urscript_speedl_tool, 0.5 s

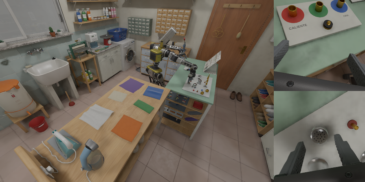R 751 888 1346, 0 100 0, 75 0 66, 55. L 872 845 2015, 34 63 -70, -90 0 -44, 110. Base. Camera 1797, 0 63 78, 100 -1 0

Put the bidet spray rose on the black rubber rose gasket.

speedl(in_tool([0.004, 0.001, 0.032, 0.00, 0.00, 0.00]), a=5) # right
rq_move(137) # right
speedl(in_tool([0.000, 0.000, 0.000, 0.00, 0.00, 0.00]), a=5) # left
rq_move(0) # left
set_base([0.000, 0.000, 0.000])
